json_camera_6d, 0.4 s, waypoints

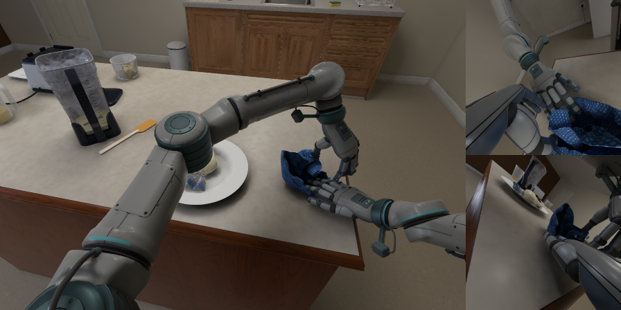R 254 163 634, -16 57 81, -56 -73 40, 26, tips 55 104 74, 27 140 92, 5 150 96, -18 141 93, -39 121 81. L 248 33 636, -7 62 78, -64 -63 44, 53, tips 15 -15 122, 21 -84 123, 4 -82 123, -13 -81 119, -28 -82 106. Camera 1420, 0 -74 -68
{"right": {"position": [0.254, 0.163, 0.634], "rotation": [-0.814, 0.386, -0.434, -0.558, -0.726, 0.403], "gripper": 0.026, "thumb": [0.055, 0.104, 0.074], "index": [0.027, 0.140, 0.092], "middle": [0.005, 0.150, 0.096], "ring": [-0.018, 0.141, 0.093], "little": [-0.039, 0.121, 0.081]}, "left": {"position": [0.248, 0.033, 0.636], "rotation": [-0.768, 0.470, -0.435, -0.637, -0.632, 0.442], "gripper": 0.053, "thumb": [0.015, -0.015, 0.122], "index": [0.021, -0.084, 0.123], "middle": [0.004, -0.082, 0.123], "ring": [-0.013, -0.081, 0.119], "little": [-0.028, -0.082, 0.106]}}

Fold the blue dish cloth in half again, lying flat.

{"right": {"position": [0.254, 0.163, 0.634], "rotation": [-0.813, 0.387, -0.435, -0.560, -0.722, 0.406], "gripper": 0.025, "thumb": [0.055, 0.104, 0.074], "index": [0.027, 0.140, 0.092], "middle": [0.005, 0.147, 0.099], "ring": [-0.018, 0.142, 0.093], "little": [-0.039, 0.121, 0.080]}, "left": {"position": [0.211, -0.025, 0.607], "rotation": [-0.735, 0.487, -0.472, -0.677, -0.564, 0.472], "gripper": 0.051, "thumb": [0.015, -0.015, 0.122], "index": [0.021, -0.081, 0.123], "middle": [0.004, -0.080, 0.123], "ring": [-0.013, -0.081, 0.119], "little": [-0.028, -0.081, 0.106]}}
